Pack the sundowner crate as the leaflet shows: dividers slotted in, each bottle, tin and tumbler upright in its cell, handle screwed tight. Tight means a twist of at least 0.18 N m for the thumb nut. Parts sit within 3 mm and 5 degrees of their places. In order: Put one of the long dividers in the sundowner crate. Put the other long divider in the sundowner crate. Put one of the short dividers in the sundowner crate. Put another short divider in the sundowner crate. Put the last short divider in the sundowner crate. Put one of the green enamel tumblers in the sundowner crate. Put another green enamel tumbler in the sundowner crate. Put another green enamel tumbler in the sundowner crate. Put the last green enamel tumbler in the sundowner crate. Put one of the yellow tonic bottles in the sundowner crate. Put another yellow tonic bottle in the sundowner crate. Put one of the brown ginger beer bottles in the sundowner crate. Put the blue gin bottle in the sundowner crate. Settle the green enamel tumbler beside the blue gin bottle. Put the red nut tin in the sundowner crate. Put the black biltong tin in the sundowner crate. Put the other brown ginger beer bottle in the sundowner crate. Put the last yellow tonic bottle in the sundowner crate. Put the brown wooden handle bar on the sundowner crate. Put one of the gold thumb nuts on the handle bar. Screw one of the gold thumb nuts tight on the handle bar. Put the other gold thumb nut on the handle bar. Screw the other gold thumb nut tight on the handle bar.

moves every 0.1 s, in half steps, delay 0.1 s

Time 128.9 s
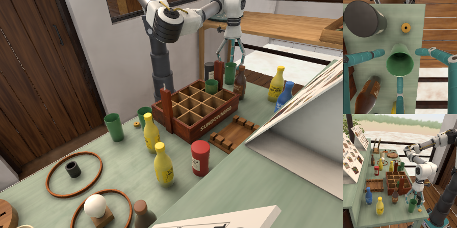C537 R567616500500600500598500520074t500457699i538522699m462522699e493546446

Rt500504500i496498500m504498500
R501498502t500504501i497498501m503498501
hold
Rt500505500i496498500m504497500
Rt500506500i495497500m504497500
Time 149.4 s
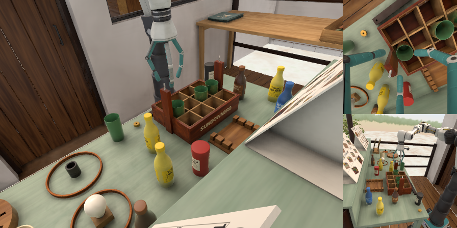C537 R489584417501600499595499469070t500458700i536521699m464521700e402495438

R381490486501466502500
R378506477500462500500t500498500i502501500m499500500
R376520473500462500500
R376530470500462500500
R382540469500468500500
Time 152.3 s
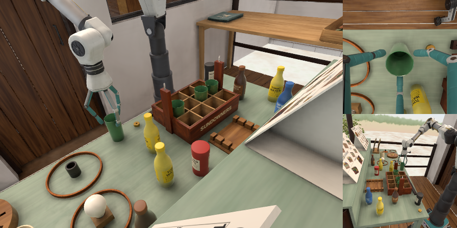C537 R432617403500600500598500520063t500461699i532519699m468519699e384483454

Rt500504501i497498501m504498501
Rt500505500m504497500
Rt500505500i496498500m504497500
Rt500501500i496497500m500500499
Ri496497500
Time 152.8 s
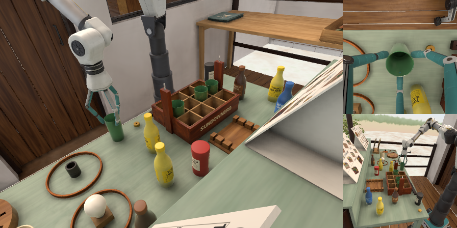C537 R432617403500600500598500520055t500466700i529517700m471517700e384483454

Rt500507498i492495498m510494498
Rt500516496i484491495m520489495
Rt500522494i476486492m527484492
Rm525485492
Rt500519495i476485492m524484492
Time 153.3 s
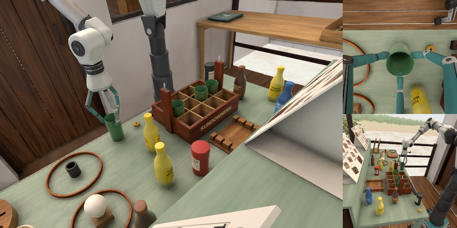C537 R432617403500600500598500520051t500468699i527517699m473516699e384483454

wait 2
R502482503
R502462503
R507436507
R513418513
R534416528
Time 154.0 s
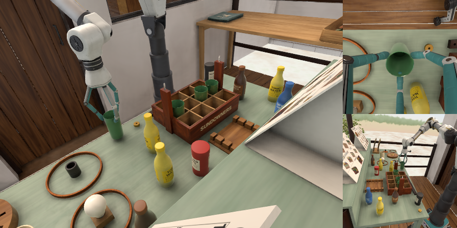C537 R433612403500600500598500520050t500468699i527517699m473516699e382481457

R557422543e489490516
R581436556
R596446561
R603456564i477484492
R603460564
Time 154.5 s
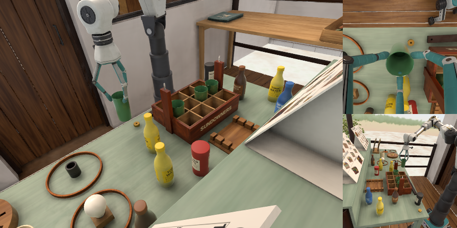C537 R446596412500600499598500520050t500468699i527517699m473516699e380477460

R603462561e523530465
R604462558
R607466556
R609472555
R611482554
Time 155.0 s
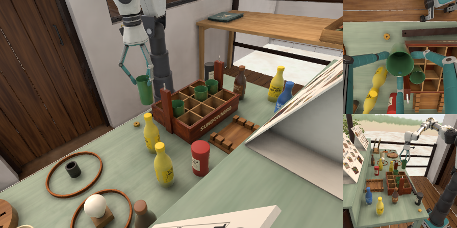C537 R466589424500600499598501520050t500468699i527516699m473516699e386483452

R612490549
R614500536
R611506521
R603512495
R590514475
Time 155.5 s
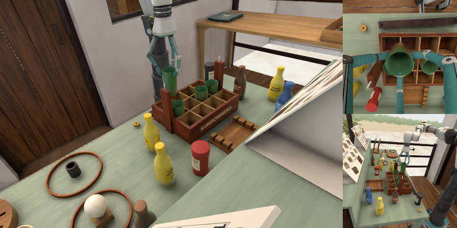C537 R493587433499600500598501520050t500468699i527516699m473516699e403497437

R571522466
R552528470
R529530482499500498500
R512526493
Rt500519496i477483492
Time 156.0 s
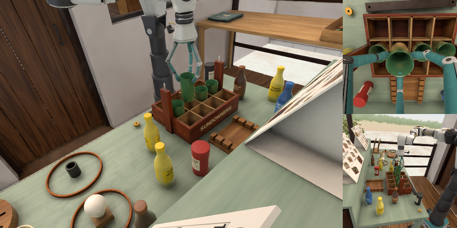C537 R508592427499600500598501520050t500468699i527516699m473516699e417507431

R499506503
hold
hold
hold
hold
hold
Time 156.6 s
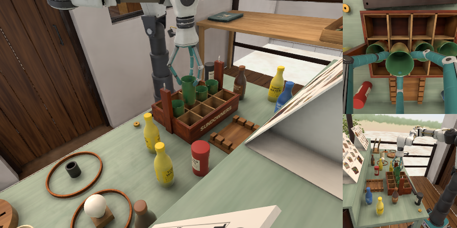C537 R509595427500600500598500520050t500468699i527516699m473516699e418508431

R498496504
hold
hold
R498496504
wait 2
R500500504
R503502505
R505510504
R504516502
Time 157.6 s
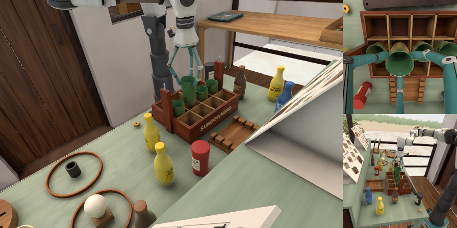C537 R509595427500600500598500520050t500468699i527516699m473516699e418508431

R502520503
R500522504
R499526506
R499532506
R500538504
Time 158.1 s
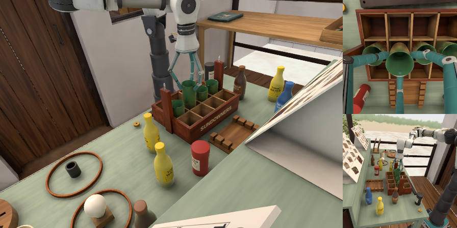C537 R509601427500600500598500520050t500468699i527516699m473516699e419510430

R502542503i476484491m523484493
R500546504
R499544506
R499534506e506504499
R498524504
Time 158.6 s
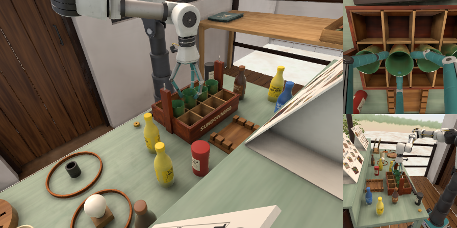C537 R509611428500600500598500520050t500468699i527516699m473515699e421513430

R498514501
R498510501
hold
R499500503
hold
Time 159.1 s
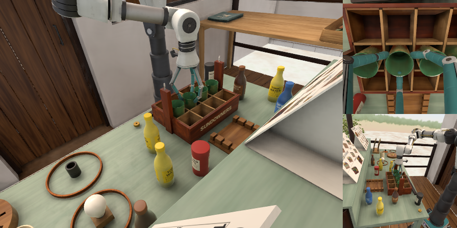C537 R509615428500600500598500520050t500468699i527516699m473515699e421513430

hold
Rt500510498i488491497m512493497
Rt500500501i500500501m500500501
Rt500499500i501500500m499500500
Rt500499500i501501500m499501500
Rt500499499i501501499m498501499
Rt500498500i502501500m498501500
Rt500494500i505503500m495503500
Rt500495500
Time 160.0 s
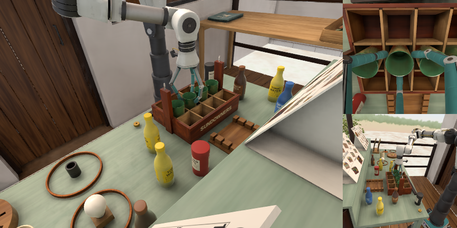C537 R509615428500600500598500520057t500464699i530517699m470517699e421513430

Rt500498500
hold
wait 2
R499480503
R499462503
R501436502
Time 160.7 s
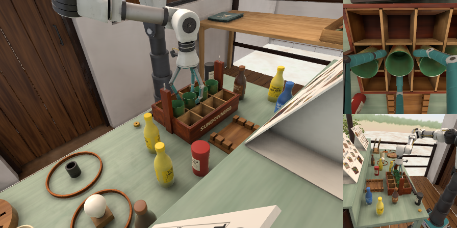C537 R509614428500600500598500520066t500461699i534520699m466519699e421513430

R500420496m501500500
R500414469t500505499i494496499m506497499
R501418441t500502500i498499500m502499500
R504430411t500503500i496497500m504498500
R506440395t500508499i491495498m510495498
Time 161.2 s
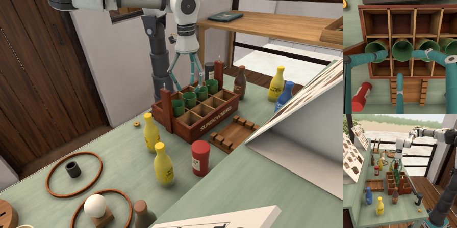C537 R509598423500600499598500520058t500464699i530518699m470517699e419509430

R505446386t500501500i499499500m501500500
R502452384t500504500i494497500m505497500
R487462384t500497502i504503502m495503502
R474472385t500499501i503502501
R457486388
